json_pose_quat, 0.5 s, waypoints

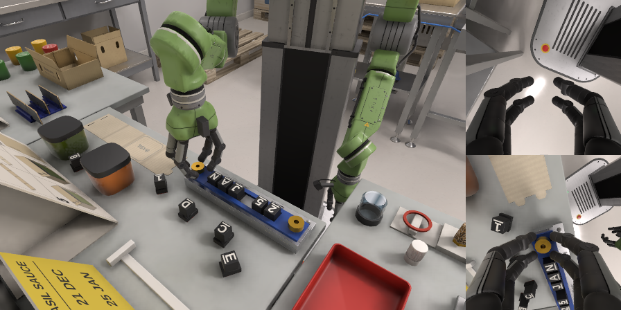R 405 -104 903, 0 0 -100, -86 51 0, 21, tips 19 -18 146, 18 18 146, -18 18 147, -18 -18 147. L 126 194 577, 0 0 -100, -93 -36 0, 30, tips 18 23 147, 18 -23 146, -18 -23 146, -18 23 146. Base. Camera 802 169 1317, -70 -34 -64, -41 91 -3
{"right": {"position": [0.405, -0.104, 0.903], "rotation": [0.001, -0.495, 0.869, 0.000], "gripper": 0.021, "thumb": [0.019, -0.018, 0.146], "index": [0.018, 0.018, 0.146], "middle": [-0.018, 0.018, 0.147], "ring": [-0.018, -0.018, 0.147]}, "left": {"position": [0.126, 0.194, 0.577], "rotation": [0.000, 0.826, -0.564, 0.001], "gripper": 0.030, "thumb": [0.018, 0.023, 0.147], "index": [0.018, -0.023, 0.146], "middle": [-0.018, -0.023, 0.146], "ring": [-0.018, 0.023, 0.146]}, "base": [0.000, 0.000, 0.000]}

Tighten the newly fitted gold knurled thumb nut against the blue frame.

{"right": {"position": [0.405, -0.105, 0.901], "rotation": [-0.001, -0.887, 0.463, -0.001], "thumb": [0.019, -0.019, 0.147], "middle": [-0.018, 0.019, 0.147], "ring": [-0.018, -0.019, 0.147]}, "left": {"position": [0.127, 0.194, 0.577], "gripper": 0.031, "index": [0.018, -0.023, 0.147], "middle": [-0.018, -0.023, 0.147], "ring": [-0.018, 0.023, 0.147]}}
